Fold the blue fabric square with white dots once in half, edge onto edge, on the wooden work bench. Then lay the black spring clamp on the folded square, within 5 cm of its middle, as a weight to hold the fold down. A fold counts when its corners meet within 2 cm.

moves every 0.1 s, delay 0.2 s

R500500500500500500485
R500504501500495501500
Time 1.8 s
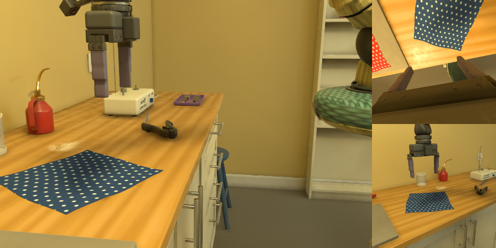C514 R467527413500600500514500599110e537445439

R500511503500487504475
R500518504500480506500
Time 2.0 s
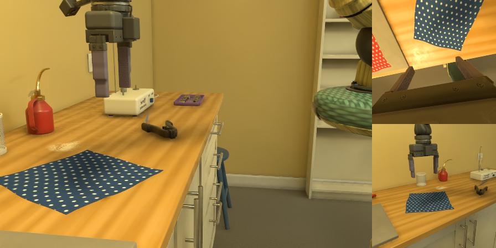C514 R467528413499600500511500599095e537445439

R500522505500476507485
R500525505499473508500
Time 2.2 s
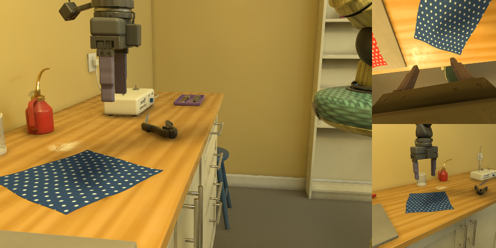C514 R467532414495600499496500600079e538444441

R500525505498472508485
R500525505497472507500
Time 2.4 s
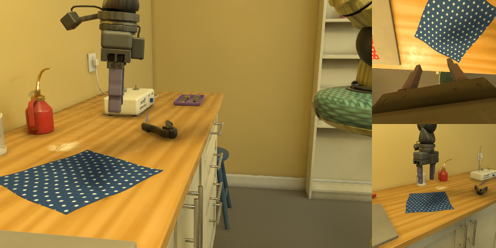C514 R466537415489599497476500597064e538444443

R500525505496472507484
R500526505495473507500
